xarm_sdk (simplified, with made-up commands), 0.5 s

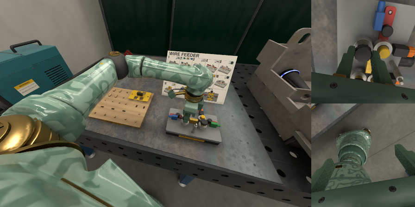R 335 -195 333, 0 0 -100, 0 -100 0, 110. L 482 104 107, 0 0 -100, 96 27 0, 30. Base. Head 35 44. Camera 146 47 496, 59 41 -70, 57 -82 0
right.set_servo_cartesian([334.7, -194.9, 332.7, -180.0, 0.1, 0.0])
right.set_gripper_position(850)
left.set_servo_cartesian([482.4, 104.5, 106.8, -179.8, 0.1, 105.4])
left.set_gripper_position(233)
base.move(0.0, 0.0, 0.0)
head.move(35.0, 44.1)

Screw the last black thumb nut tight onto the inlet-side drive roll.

right.set_servo_cartesian([334.5, -194.7, 332.7, -180.0, 0.0, 0.0])
left.set_servo_cartesian([482.9, 104.4, 106.2, -180.2, -0.1, 38.5])
left.set_gripper_position(190)
base.move(0.1, 0.0, 0.0)
